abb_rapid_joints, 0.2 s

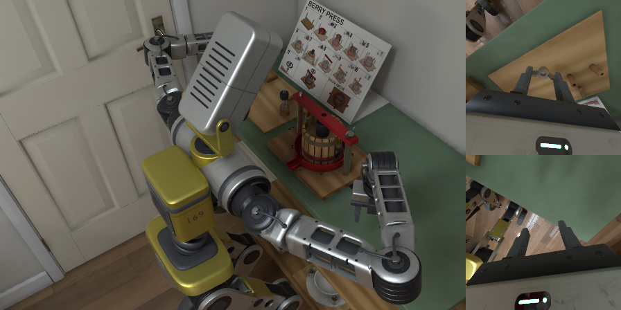R joints 121 71 -116 129 -80 86 12, 331 -271 151, 0 0 -100, 69 -73 0, 58. L joints 102 79 -109 95 -89 82 -26, 408 453 87, 0 1 -100, 66 75 1, 43. Torso joints 329. Base. Camera -283 -771 1198, 31 62 -72, 85 -52 -9
T_ROB_R: MoveAbsJ [120.9,71.1,-116.1,129.2,-80.3,86.4,12.1], vmax, fine, tool0;
T_ROB_R: g_MoveTo 58.4;
T_ROB_L: MoveAbsJ [102.0,78.5,-109.1,94.8,-88.6,82.4,-25.8], vmax, fine, tool0;
T_ROB_L: g_MoveTo 42.8;
Set_torso [329.1];
Set_base [0.0,0.0,0.0];

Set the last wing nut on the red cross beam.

T_ROB_L: MoveAbsJ [102.7,77.3,-108.0,96.5,-88.2,84.1,-20.4], vmax, fine, tool0;
T_ROB_L: g_MoveTo 32.8;
